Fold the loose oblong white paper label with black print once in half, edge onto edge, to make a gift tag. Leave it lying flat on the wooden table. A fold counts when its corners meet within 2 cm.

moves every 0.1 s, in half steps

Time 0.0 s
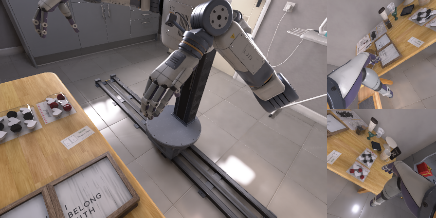C542 R411560412500600501425500434096t515488623i521606624m504606625r487607622l472604602e414540506 L506570335500600500575500566096t515512623i521394624m504394625r488393622l472396602e593568352

Rt504500500i500499500m500499500r500499500l500499500
Rt521512500m500485501r500490501l500489505
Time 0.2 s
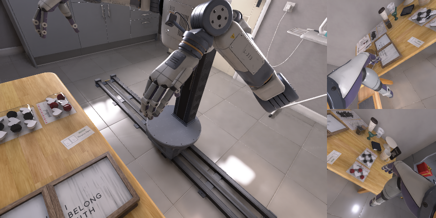C542 R411560412500600501425500434096t518489623i521605624m504605625r487606622l472603603e414540506 L506570335500600500575500566096t515512623i521394624m504394625r488393622l472396602e593568352

Rt520522502i501485504m500482501r499482503l497485507
Rt514538501i501482503m499483500r498482502l496484506
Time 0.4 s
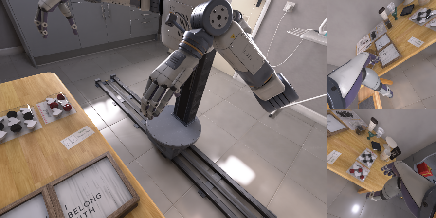C542 R411560412500600501425500434075t534504625i522597627m504591626r487593624l470592608e414540506 L506570335500600500575500566096t515512623i521394624m504394625r488393622l472396602e593568352

Rt507539497i500482503m500485500r499482501l497484504
Rt505541491i500488501m500487500r501483499l499484503
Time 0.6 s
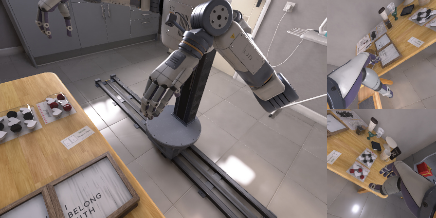C542 R411560412500600501425500434037t538531623i522585628m504582626r486582624l468581611e414540506 L506570335500600500575500566096t515512623i521394624m504394625r488393622l472396602e593568352

Rt503538486i499489500m500487500r501483498l501484501
Rt503527487m500488499r501486498l503485500
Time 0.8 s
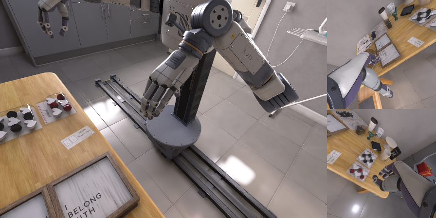C542 R411560412500600501425500434006t540555615i521578628m504574626r487571623l469571612e414540506 L506570335500600500575500566096t515512623i521394624m504394625r488393622l472396602e593568352

Rt503515491i500495499l503490499
Ri500496499l503493498
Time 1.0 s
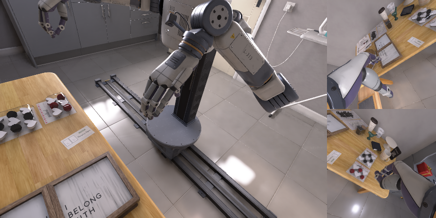C542 R411560412500600501425500434000t542564609i521575628m504568625r487565622l471564611e414540506 L506570335500600500575500566096t515512623i521394624m504394625r488393622l472396602e593568352

Rt503502498i500496499l502495498
Ri500496499
Rt503500499i500496498
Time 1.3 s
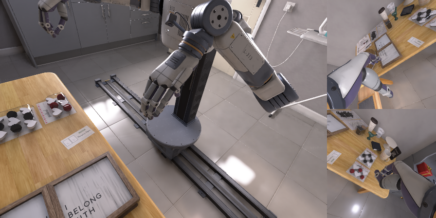C542 R411560412500600501425500434000t544565608i521572627m504568625r487565622l472560609e414540506 L506570335500600500575500566096t515512623i521394624m504394625r488393622l472396602e593568352

Rt503500499l500499500
B500501502
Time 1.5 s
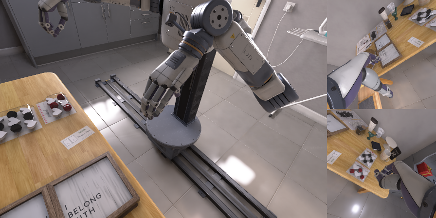C542 R411560412500600501425500434000t546565607i521569625m504568625r487565622l472560609e414540506 L506570335500600500575500566096t515512623i521394624m504394625r488393622l472396602e593568352

Rt503500499 B500507512
B500516529
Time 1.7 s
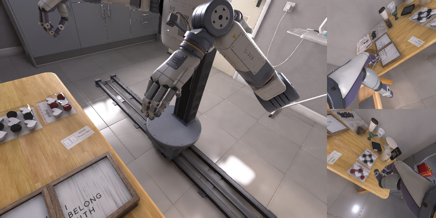C542 R412560410500600500426500433000t548565607i521569625m504568625r487565622l472559609e415540503 L508569334500600500574500567096t515512623i521394624m504394625r488393622l472396602e596568352

Rt503500499 B500526547
Rt503500499 B501532557
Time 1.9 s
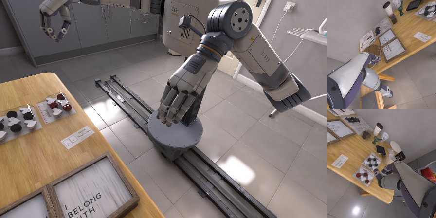C542 R420560398500600500430500428000t549565606i521569625m504568625r487565622l472559609e417540491 L521569328501600499570500571096t515512623i521394624m504394625r488393622l472396602e607568351

Rt503500499 B503533558
Rt503500498 B504528551
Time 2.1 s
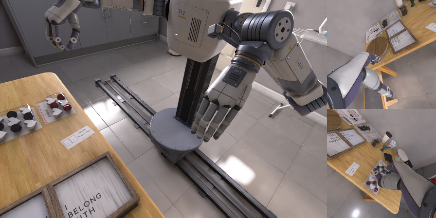C542 R434560381500600501437500422000t552565606i521569625m504568625r487565622l472559609e421540474 L540570320500600500563500577096t515512623i521394624m504394625r488393622l472396602e623568351

Rt503501498 B503519535
Rt503501498 B501508516
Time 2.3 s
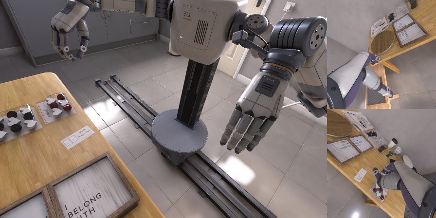C542 R443560370499600501441501419000t553565604i521569625m504568625r487565622l472559609e425540462 L553570315500600500559500581096t515512623i521394624m504394625r488393622l472396602e634568352

Rt503501499
Rt503500499
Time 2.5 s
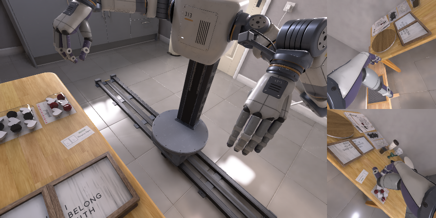C542 R443559369499600501442500419000t555566603i521569625m504568625r487565622l472559609e425540461 L554570315500600500558500581096t515512623i521394624m504394625r488393622l472396602e635568352

Rt503500498
Rt503501498
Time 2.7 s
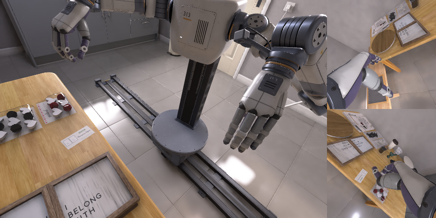C542 R442560370500600500442500419000t557566602i521569625m504568625r487565622l472559609e425540462 L552569316500600500559500581096t515512623i521394624m504394625r488393622l472396602e634568352

Rt503501498
Rt504501497
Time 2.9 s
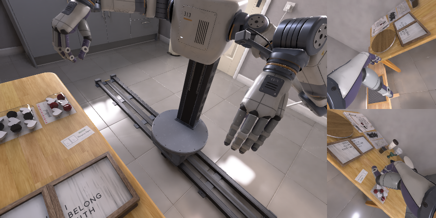C542 R443560370500600501442500419000t560567601i521569625m504568625r487565622l473560609e425540462 L553570316500600500559500581096t515512623i521394624m504394625r488393622l472396602e634568352

Rt507502495l501500500
Rt509503493l502501500
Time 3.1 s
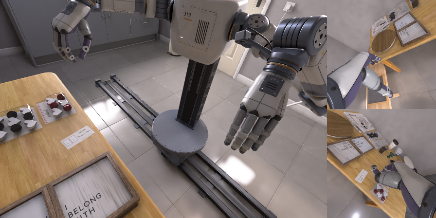C542 R443560370500600501442500419000t563568598i521569625m504568625r487565622l473560609e425540462 L553570316500600500559500581096t515512623i521394624m504394625r488393622l472396602e634568352

Rt509503491l503501500
Rt508504491l503501500
